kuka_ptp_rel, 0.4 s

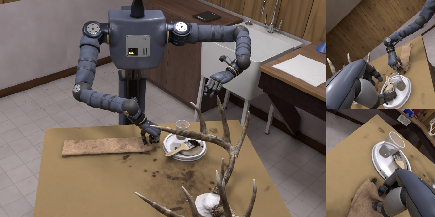R joints 55 13 -53 74 70 -76 -40, 565 13 937, -1 -5 -100, 10 99 -5, 6, tips 15 25 124, 17 49 125, 7 43 74, -10 41 66, -22 39 59. L joints 65 91 -68 111 146 -46 -67, 458 299 1123, 22 -41 -88, -42 78 -47, 16, tips 15 -25 124, 15 -69 125, 6 -43 74, -10 -40 66, -21 -39 59. Torso joints 759. Camera 1939 -231 2068, -81 17 -56, 17 98 6

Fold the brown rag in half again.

R: PTP_REL {A1 0.02, A2 -0.04, A3 -0.01, A4 -0.08, A5 -0.01, A6 0.01, A7 -0.02}
R: GRIP(0.0)
R: SET_thumb({thumb_x 1.7, thumb_y 21.1, thumb_z -5.7})
R: SET_index({index_x 2.8, index_y -15.2, index_z -7.2})
R: SET_middle({middle_x 0.0, middle_y -0.1, middle_z -3.0})
R: SET_ring({ring_x 0.0, ring_y 0.0, ring_z -2.3})
R: SET_little({little_x 0.8, little_y 0.0, little_z -2.0})
L: PTP_REL {A1 -0.01, A2 -0.03, A3 -0.01, A4 -0.07, A5 0.03, A6 -0.03, A7 -0.06}
L: GRIP(15.8)
